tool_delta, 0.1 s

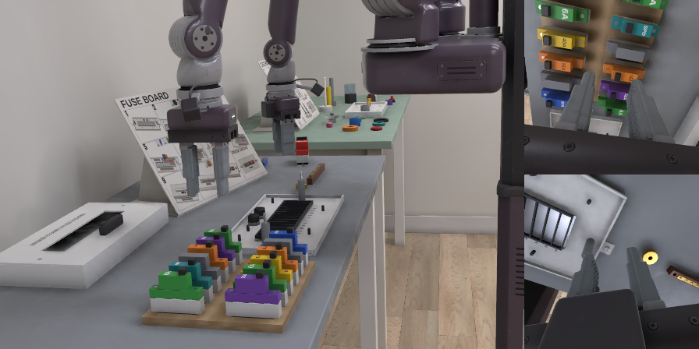R 34 303 1567, 0 100 -1, -38 1 92, 34. L -98 247 1011, 0 100 0, -97 0 25, 37. Base. Camera 427, -1 22 97, 100 6 0

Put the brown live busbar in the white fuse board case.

R473528501499500482500 L500500500500500500500
